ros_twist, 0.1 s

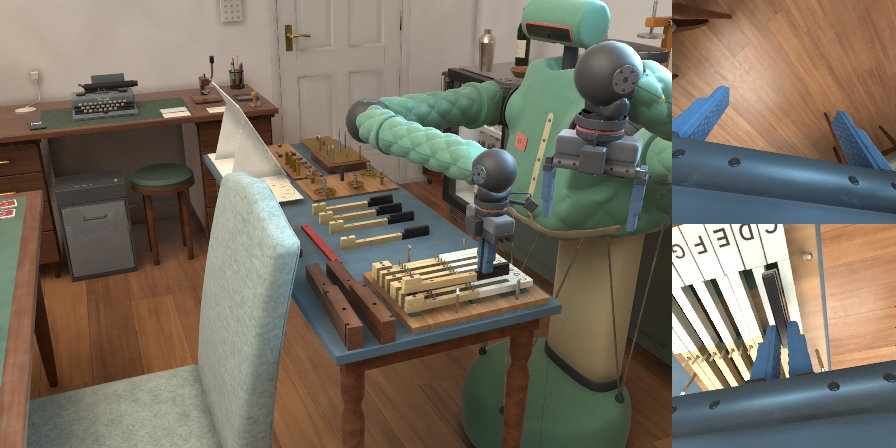R 543 411 913, 2 0 -100, 0 100 0, 9. L 597 752 1165, 0 0 -100, -64 77 0, 110. Camera 1269 1499 1557, -31 -86 -39, -94 35 -2

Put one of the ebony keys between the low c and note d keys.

right_twist: {linear: {x: -0.003, y: -0.003, z: -0.025}, angular: {x: 0.00, y: 0.00, z: 0.00}}
right_gripper: {position: 0.000}
left_twist: {linear: {x: -0.001, y: 0.001, z: 0.000}, angular: {x: 0.00, y: 0.00, z: 0.00}}
left_gripper: {position: 0.110}
